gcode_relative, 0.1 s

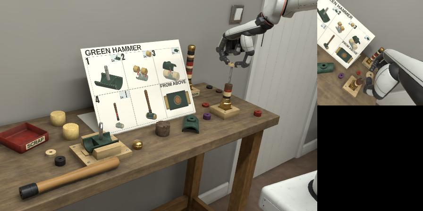R 588 16 202, 4 1 -100, 95 31 4, 11, tips 25 43 154, 25 87 157, 9 64 92, -14 60 82, -31 59 74. Base. Camera -366 848 561, 80 -44 -41, -45 -89 7

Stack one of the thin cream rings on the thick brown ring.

G91 G1 X-0.6 Y-0.1 Z-1.5 A0.0 B0.0 C0.0 S0.0
